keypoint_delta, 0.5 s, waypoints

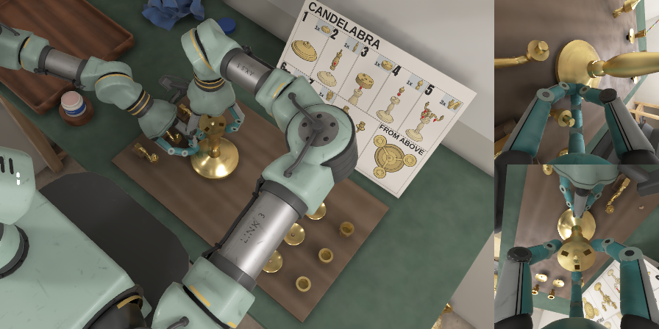R -48 844 547, 0 100 0, 67 0 74, 53, tips 0 -34 146, 30 17 146, -30 17 146. L -100 968 561, 67 69 -26, 65 -72 -25, 0, tips 0 5 146, 5 -4 146, -5 -4 146. Base. Camera 1011, 3 88 47, 100 -3 0

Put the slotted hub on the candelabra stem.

R500501500490501490508501510t500493500i506504500m494504500 L501501500528468489471530511t500472478i466520466m534520466 B500500500
